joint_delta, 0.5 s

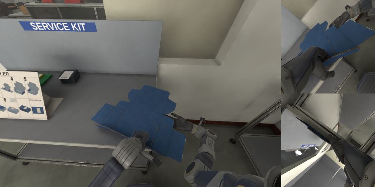R joints 20 23 29 41 82 -104 63, 511 -232 898, 34 59 73, 37 63 -68, 29, tips 55 104 74, 27 143 97, 4 154 102, -17 143 100, -39 120 88. L joints -17 -2 -30 118 -13 -81 18, 331 -26 872, -1 0 -100, -89 45 1, 48, tips 15 -15 124, 21 -77 126, 4 -78 125, -12 -78 121, -28 -81 110. Torso joints 611. Base. Camera 114 -5 1475, 71 -3 -71, -5 -100 0

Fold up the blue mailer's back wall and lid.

R497501499500500502501500t500500500i500500500m500500500r500502497l499502496 L499503499497500497503548t500528498i500471498m500471500r500471500l500476492
